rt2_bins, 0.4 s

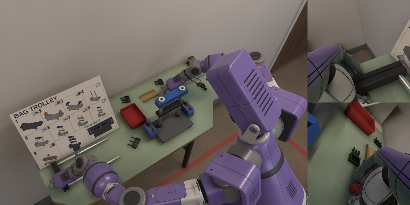R 591 -244 21, 21 -12 -97, 51 86 0, 34, tips 15 22 124, 23 71 126, 6 71 126, -10 40 66. L 657 489 21, 34 -6 -94, -28 -96 -4, 45, tips 15 -17 125, 24 -77 126, 6 -77 125, -10 -40 66. Base. Camera 59 634 1223, 37 -49 -79, -77 -63 3

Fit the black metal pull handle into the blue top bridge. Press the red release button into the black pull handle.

0 128 128 128 128 128 128 230 128 138 128 128 118 128 128 118 128 128 128 128 128 128 128 128 128 128 233 128 114 128 128 141 128 128 139 127 128 128 128 128 128 128
